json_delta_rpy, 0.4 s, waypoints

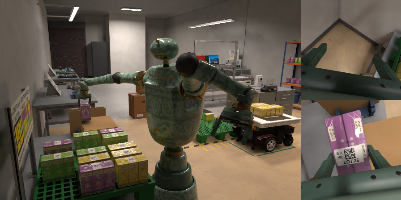R 314 -809 380, -7 -33 -94, -97 23 0, 75. L 220 557 515, 74 16 -66, 21 -98 0, 110. Base. Camera 920 1043 838, -56 -80 -22, -82 57 0

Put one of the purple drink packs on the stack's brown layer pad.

{"right": {"position": {"x": -0.3, "y": 1.4, "z": -13.0}, "rotation": {"roll": -0.3, "pitch": 0.0, "yaw": 0.0}, "grip": 0.57}, "left": {"position": {"x": -0.6, "y": 1.8, "z": -0.9}, "rotation": {"roll": -0.1, "pitch": 0.0, "yaw": 0.0}}, "base": {"forward": 0.1, "left": 0.1, "turn_left": 0.0}}
